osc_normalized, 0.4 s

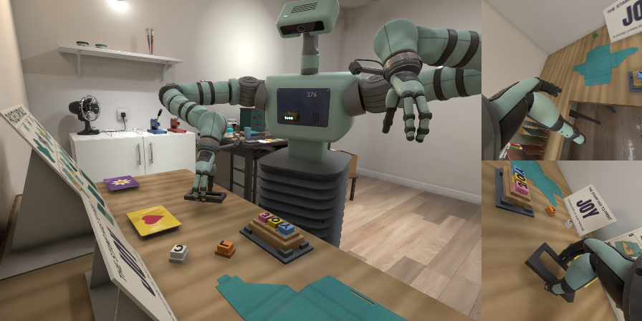R 500 -123 43, 0 0 -100, 95 30 0, 46, tips 12 9 104, 18 67 105, 3 68 105. L 439 291 241, 0 0 -100, -90 -43 0, 81, tips 13 10 103, 18 -89 104, 3 -90 105. Base. Camera 992 272 290, -84 -49 -24, -51 86 3

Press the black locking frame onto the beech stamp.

[0.015, 0.083, 0.159, -0.002, -0.013, -0.042, 0.23, 0.000, 0.000, 0.000, 0.000, 0.000, 0.000, 0.000, 0.000, 0.000, 0.000, -0.002, 0.000, 0.000, 0.000, 0.000, -1.00, 0.000, 0.000, 0.000, 0.000, 0.000, 0.000, 0.000, 0.000, 0.000, 0.000, 0.000, 0.000]
